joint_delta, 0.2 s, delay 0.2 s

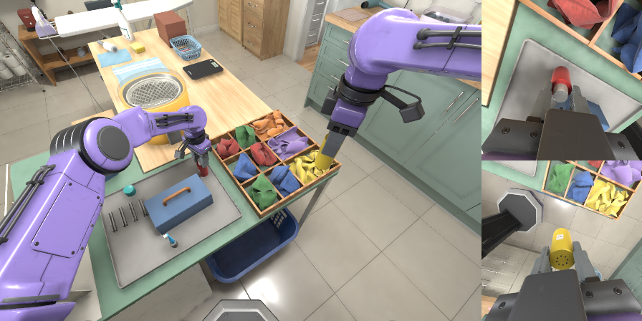R joints 154 40 40 110 -20 -93 10, 448 -200 391, 0 0 -100, 89 -46 0, 38. L joints 100 1 23 50 -12 -64 0, 634 151 89, 0 0 -100, -62 -79 0, 33. Torso joints 833. Base. Head 0 52. Camera 125 0 742, 62 0 -79, 0 -100 0

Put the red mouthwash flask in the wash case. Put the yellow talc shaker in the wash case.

R501500500501500500500463 L506501500505501498501467 E500500
